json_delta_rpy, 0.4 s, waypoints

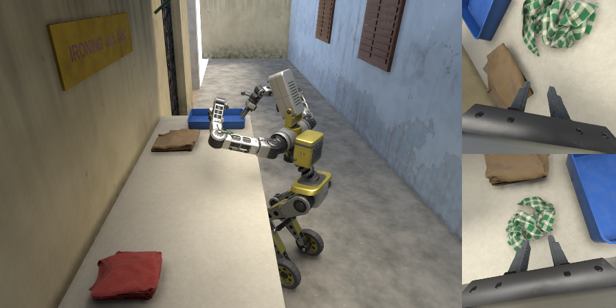R 478 -109 183, 45 30 -84, 62 -78 6, 36. L 512 163 182, 44 -19 -88, -84 26 -48, 36. Base. Camera -704 1561 923, 54 -71 -45, -79 -61 -1

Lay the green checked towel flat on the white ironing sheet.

{"right": {"position": {"x": 9.8, "y": -12.7, "z": -19.3}, "rotation": {"roll": 14.3, "pitch": 8.6, "yaw": -11.1}}, "left": {"position": {"x": 28.3, "y": -23.9, "z": -17.5}, "rotation": {"roll": -4.9, "pitch": 6.3, "yaw": 11.8}}, "base": {"forward": -0.1, "left": 0.0, "turn_left": 0.0}}
